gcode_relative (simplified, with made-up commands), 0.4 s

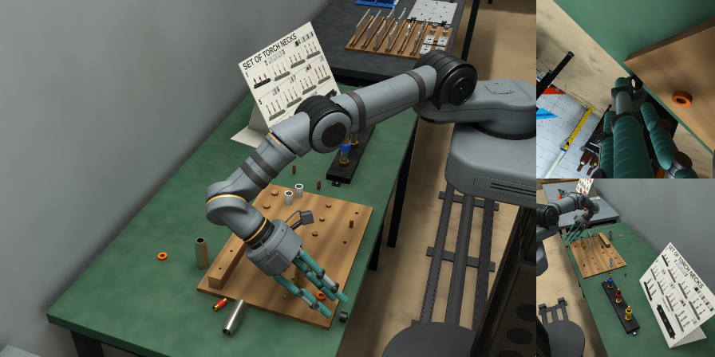R 316 412 55, -73 -6 -68, 68 -1 -73, 35. Base. Camera 165 1161 892, 29 -76 -58, -93 -36 0

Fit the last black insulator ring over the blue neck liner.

G91 G1 X-6.4 Y-1.9 Z-6.5 A0.1 B0.2 C0.0 S35.3
